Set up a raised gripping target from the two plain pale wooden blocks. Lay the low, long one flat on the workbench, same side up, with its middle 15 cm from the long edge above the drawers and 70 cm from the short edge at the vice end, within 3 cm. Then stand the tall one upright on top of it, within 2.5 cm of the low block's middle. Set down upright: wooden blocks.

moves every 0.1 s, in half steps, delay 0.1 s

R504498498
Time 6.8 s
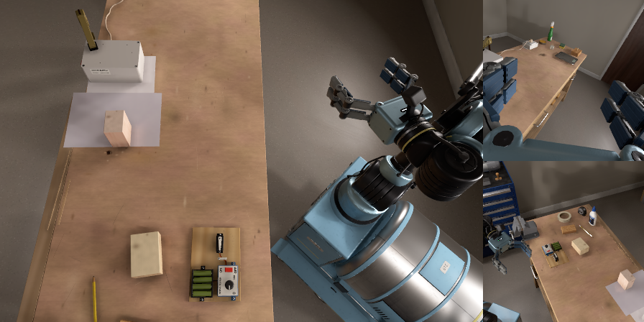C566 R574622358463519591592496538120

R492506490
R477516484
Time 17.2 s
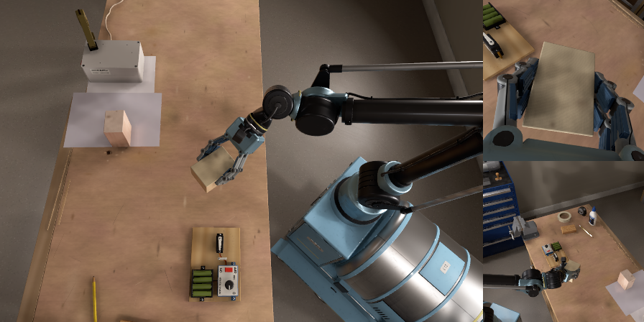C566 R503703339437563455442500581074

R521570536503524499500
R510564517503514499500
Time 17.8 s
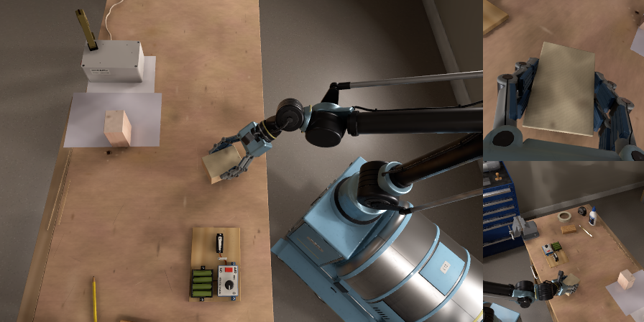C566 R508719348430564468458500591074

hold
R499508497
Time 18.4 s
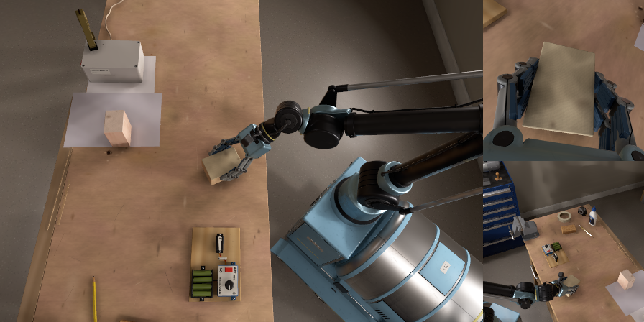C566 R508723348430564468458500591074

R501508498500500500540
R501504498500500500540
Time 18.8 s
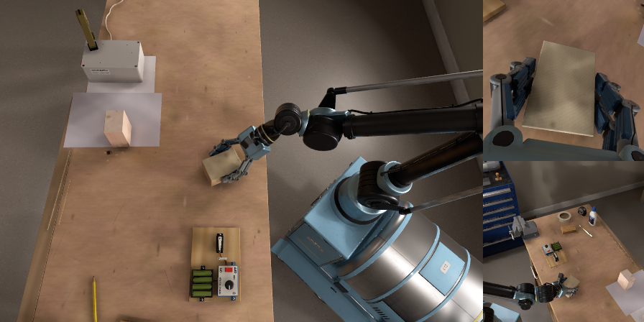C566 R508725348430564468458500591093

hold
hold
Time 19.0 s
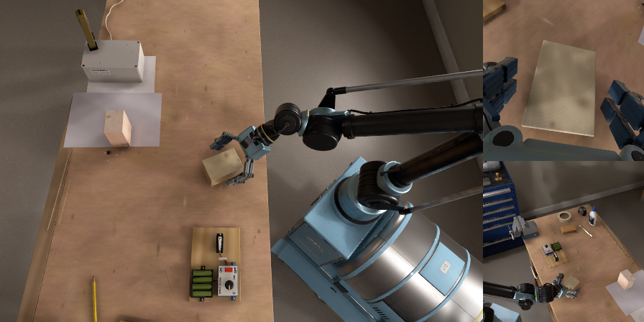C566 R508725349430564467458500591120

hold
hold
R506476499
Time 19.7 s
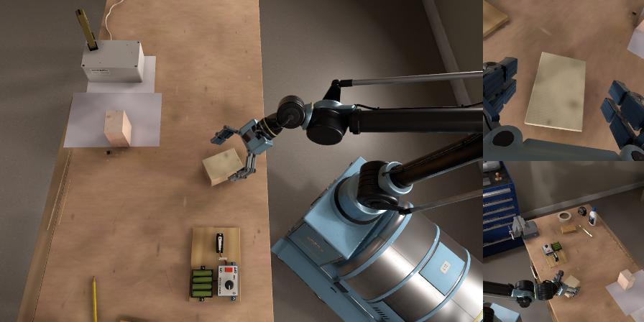C566 R509715350430564468458500591120

R428428531499514502500
R402454537499518502500
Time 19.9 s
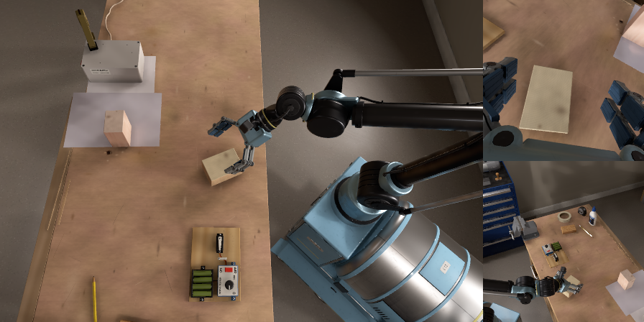C566 R504707352429564470462500592120

R390472536501520503500
R385484537499520504500
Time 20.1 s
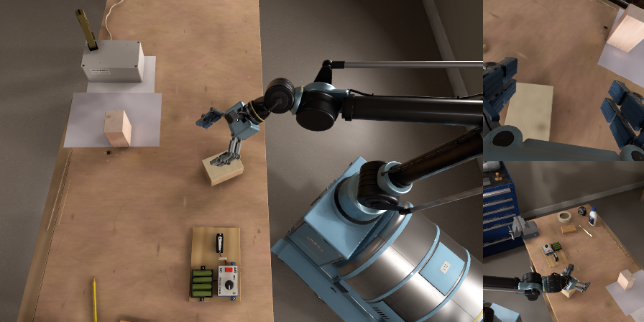C566 R494703356427564475467500595120

R386486538499518504500
R385488540501518503500
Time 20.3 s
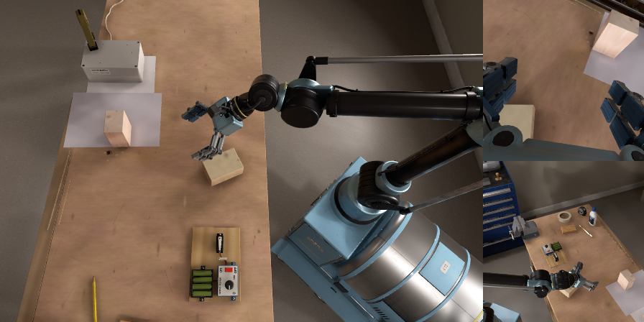C566 R482701360425563479474500596120

R385488537501518503500
R385488537501518503500
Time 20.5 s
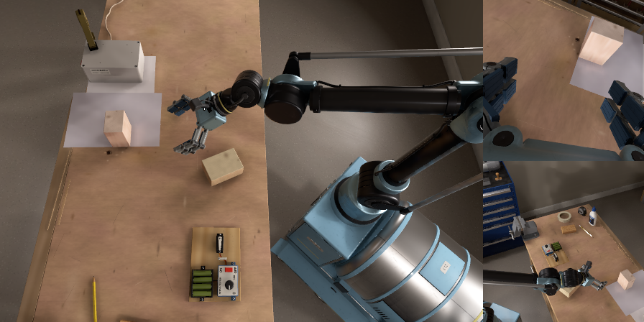C566 R470700365424563484479500598120

R389488538501516503500
R399488535501514503500
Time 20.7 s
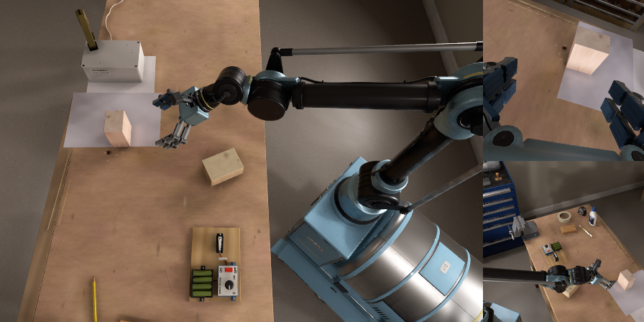C566 R459699368423562488485500599120

R411490531501512503500
R431492523501508503500
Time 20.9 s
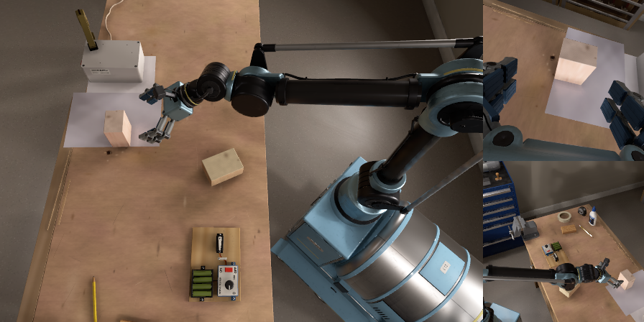C566 R451698371422562490488500599120

R451494515501506503500
R477494506
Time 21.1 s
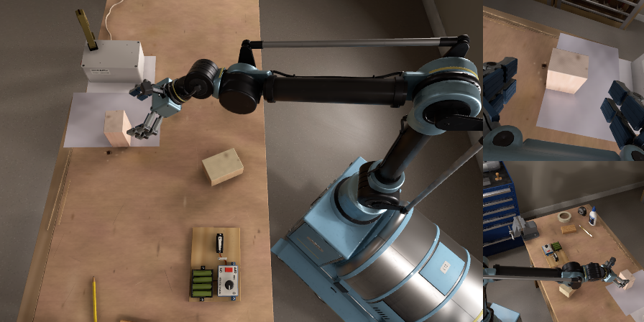C566 R443698374422562493491500600120

hold
hold
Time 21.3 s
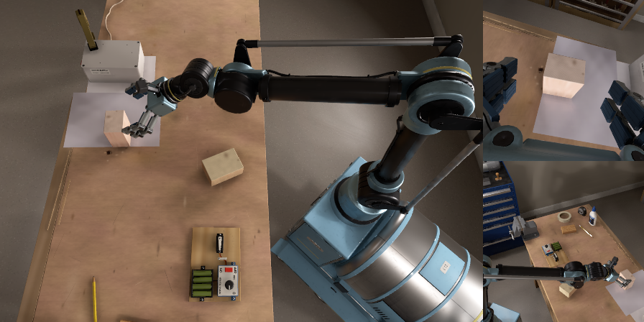C566 R440697375421561494492500600120

hold
R488516499
R472536498
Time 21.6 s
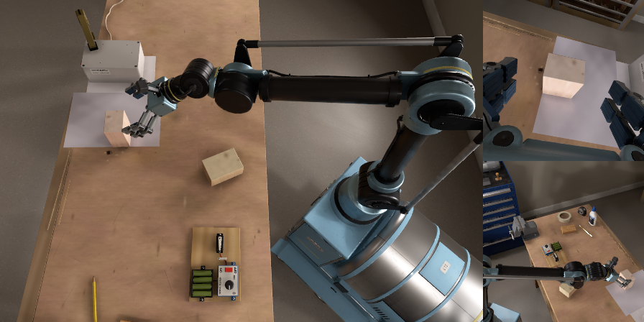C566 R440697375421561494493500600120

R458558498
R455566496500498500500
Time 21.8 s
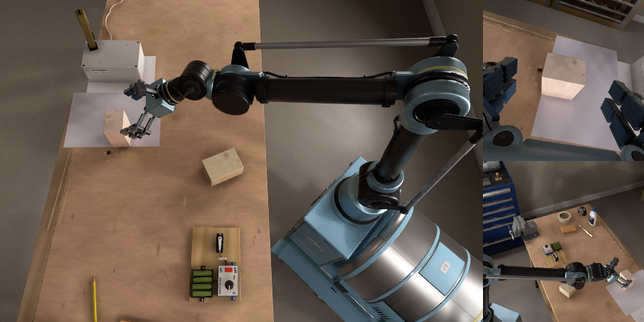C566 R438701375421561494493500600120

R456566497
R462558496
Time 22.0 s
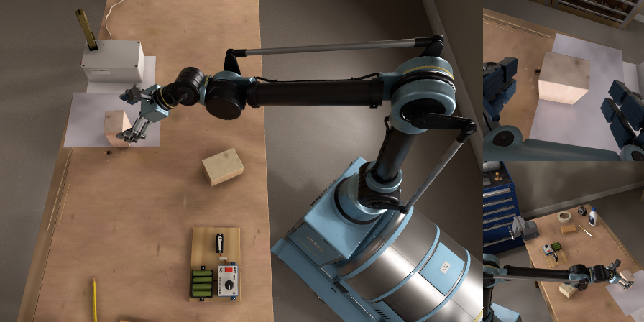C566 R433708375421561494492500600120

R473542496
R483526496500500500460
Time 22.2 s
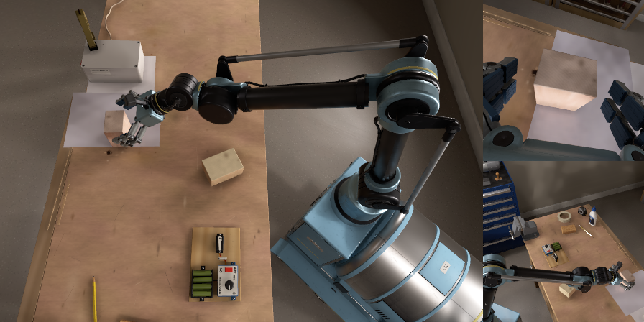C566 R429714375421561493492500600120

R494508498500500500460
R498498499500500500460
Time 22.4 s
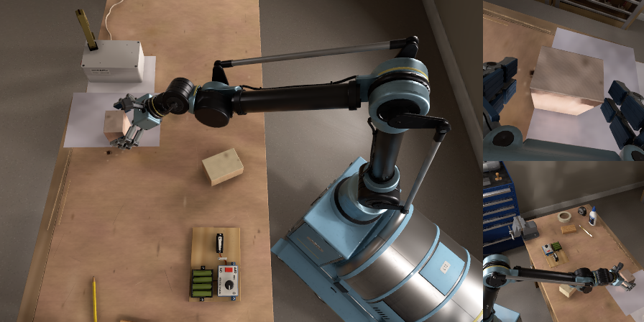C566 R427717374421561493492500600117

R501496498500500500460
R502498497502500501460
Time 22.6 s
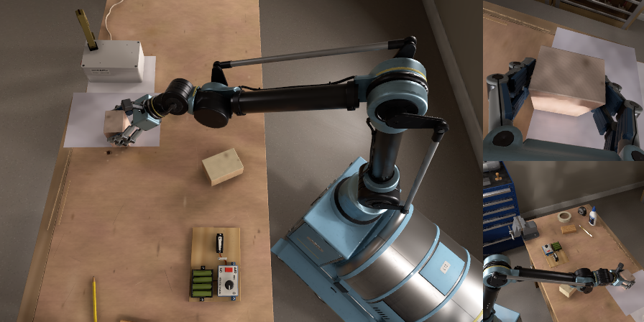C566 R426718374421561493492500600086

R503498499502500501490
R501496498500500500490
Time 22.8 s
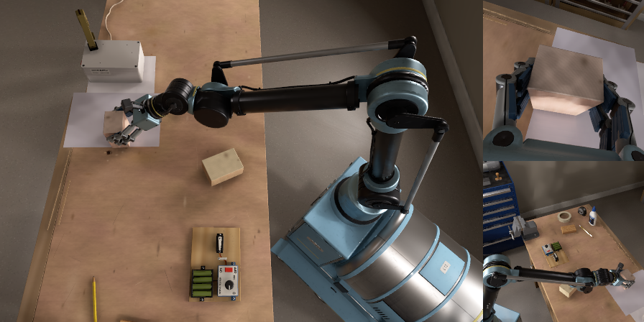C566 R426718374421561493492500600076

R501496498498500499490
hold
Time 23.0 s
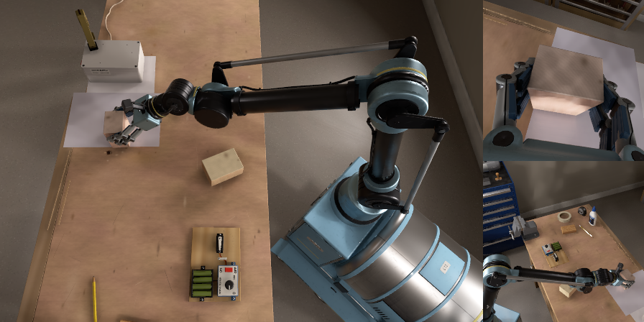C566 R426718375421561493492500600076

hold
hold
R501482498
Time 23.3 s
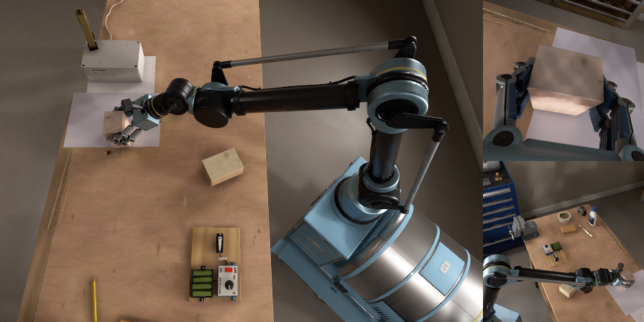C566 R426717374421561493492500600076

R503464499
R507438497
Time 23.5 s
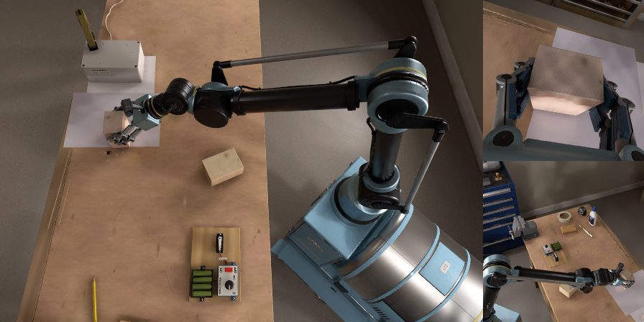C566 R426717374421561493492500600076

R515422496502498501500
R535412488502494501500
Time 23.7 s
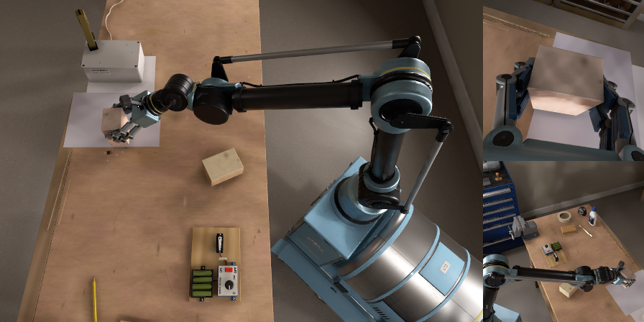C566 R427712375421561493492500600076

R557414481501492503500
R580432472499490502500
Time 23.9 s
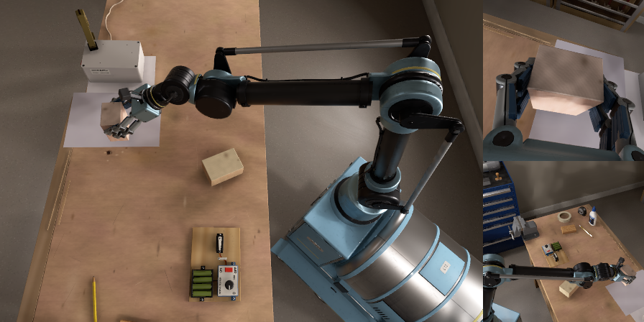C566 R429703374422561492490500599076

R596458466499488502500
R607480464500486500500
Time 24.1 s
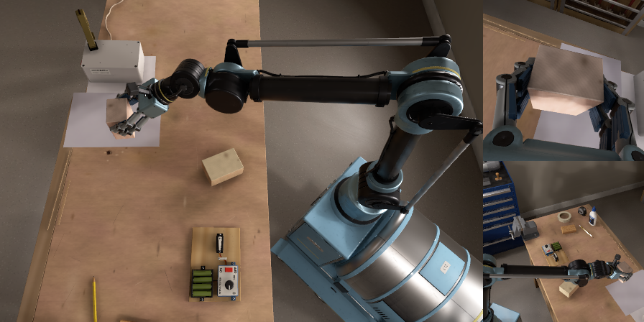C566 R434697372421561490488500599076

R610492464500486500500
R610498464500486500500
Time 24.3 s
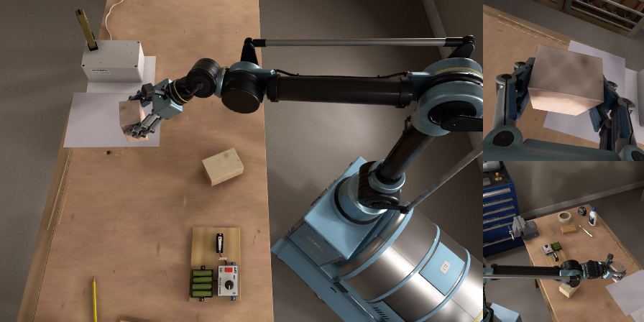C566 R447694368422561486482500598076

R610498464500486500500
R610498464500486500500
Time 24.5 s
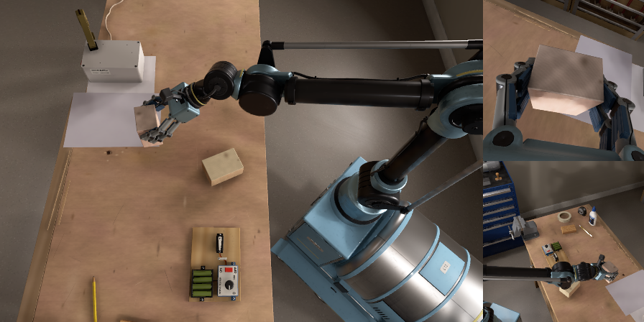C566 R458694364422561482478500597076

R610498464498486499500
R610498464498486499500
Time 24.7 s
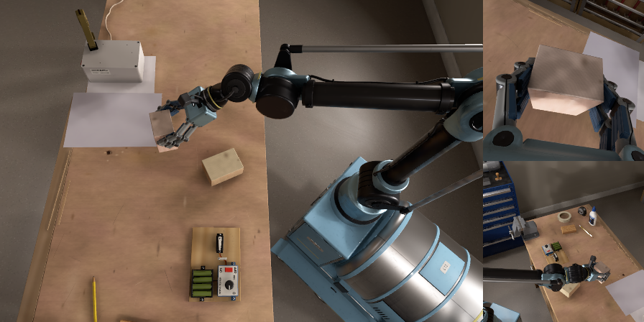C566 R469694361423560479473499596076

R610498464501484498500
R610500464501484498500
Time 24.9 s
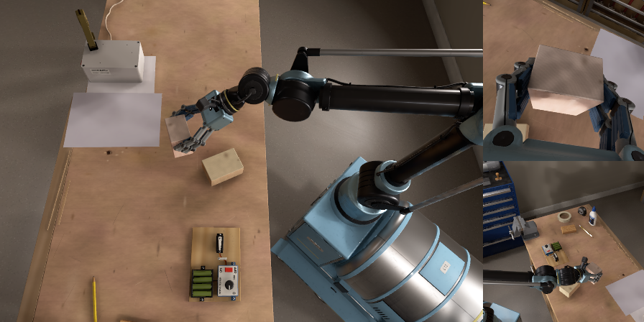C566 R480694357424560475469500595076

R607502464500484500500
R598510467500486500500
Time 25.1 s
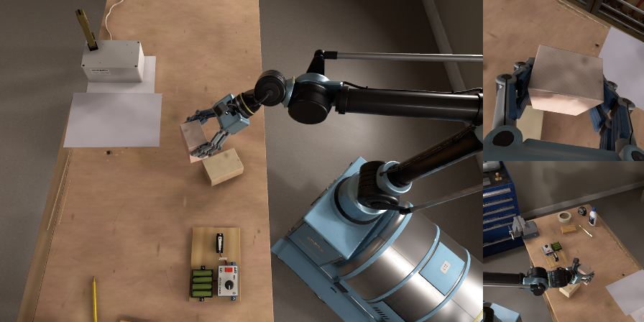C566 R488694355426561472465499594076

R582518472500490500500
R555526480498494499500
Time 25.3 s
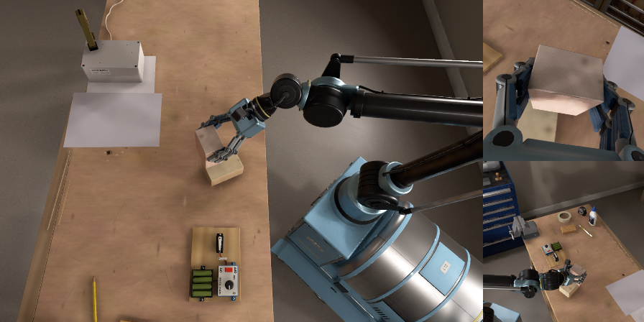C566 R501695351427561468459499591076

R530526489
R511518495
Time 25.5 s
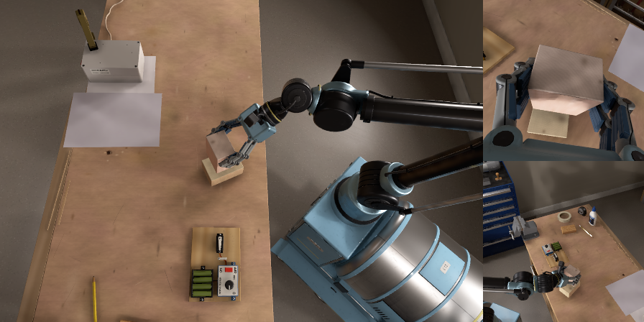C566 R507697348428560466457500590076

R505506496501498498500
hold
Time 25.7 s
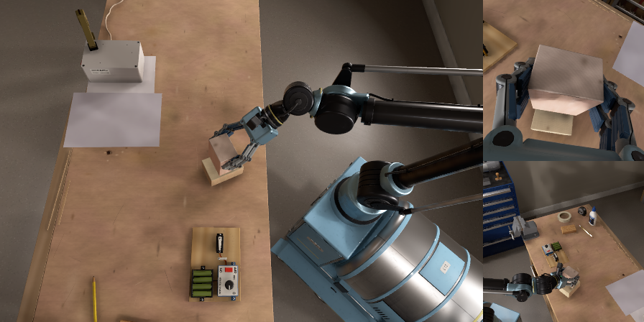C566 R508700348428560465457500590076

hold
hold
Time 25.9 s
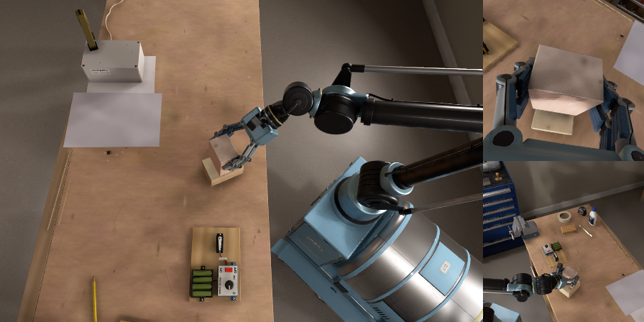C566 R508700348429561465456500590076

R501506498
R501516498
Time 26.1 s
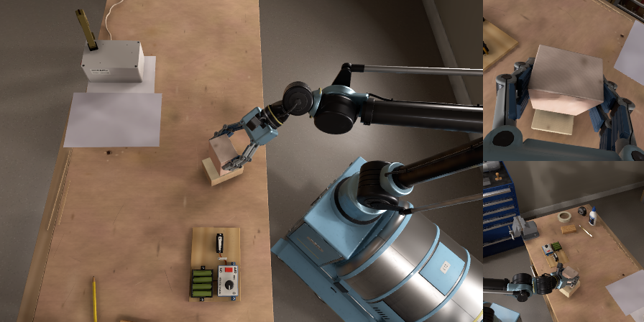C566 R508700348429561465456500590076

R501520498
R501518498
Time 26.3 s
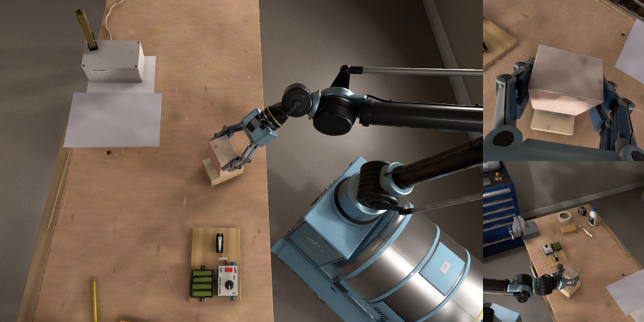C566 R508703348429561465456500590076

R501512498
R501508498500500500540
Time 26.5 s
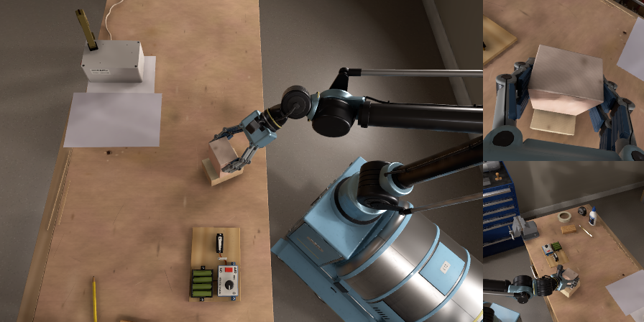C566 R508705348429561465456500590076

R501502498500500500540
R501500498500500500540
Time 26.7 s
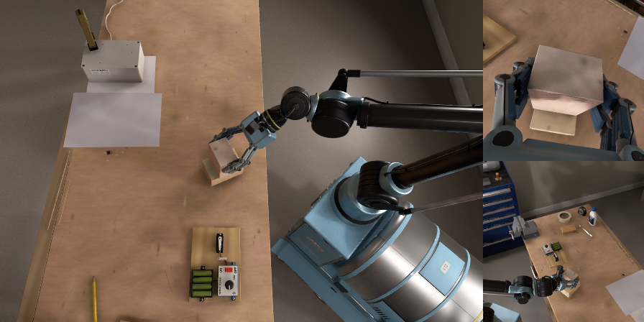C566 R508705348429561465456500590085

R501498498500500500525
hold
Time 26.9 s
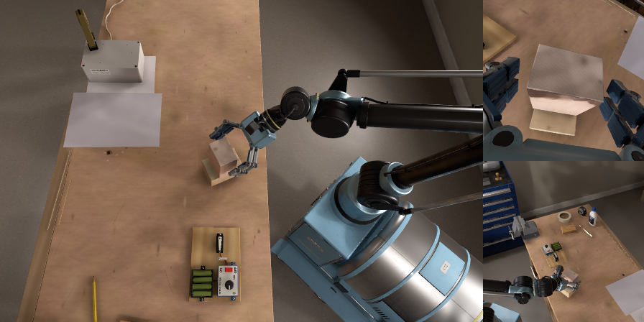C566 R508706348429561465456500590119

hold
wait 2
R515486503
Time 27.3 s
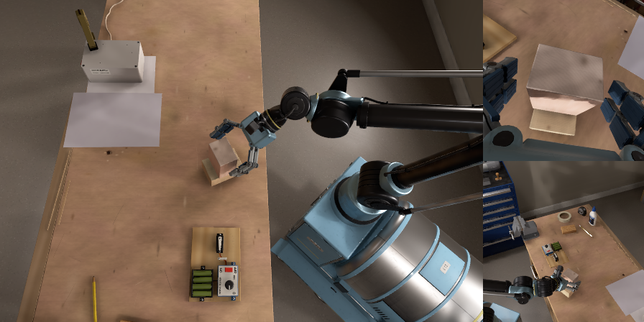C566 R508706348429561465456500590119

R528470509
R544452518
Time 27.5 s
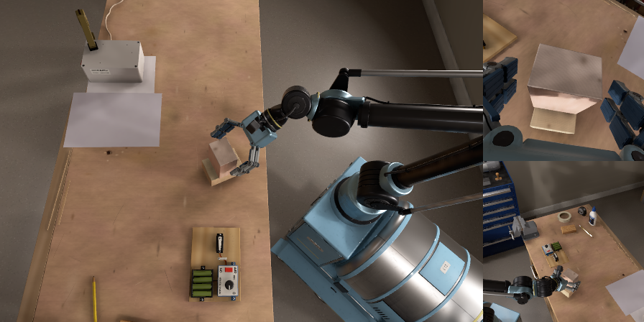C566 R510704349429561465456500590119

R550442522
R560432526
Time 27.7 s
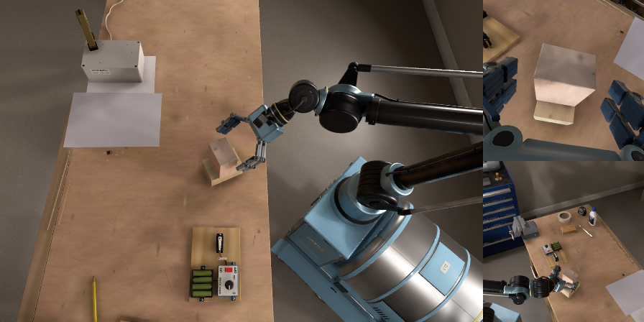C566 R514699351429561465456500590119

R563428529
R561432527
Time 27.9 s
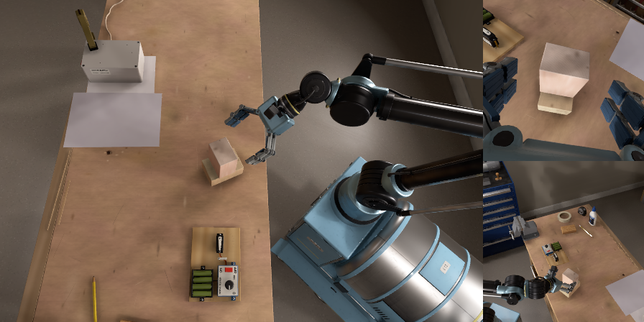C566 R520692354429561465456500590119

R552442523
R539454517
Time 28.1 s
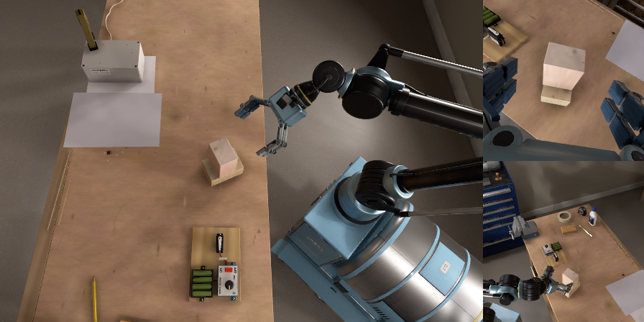C566 R525687356429561465456500590119

R528468512
R515482506
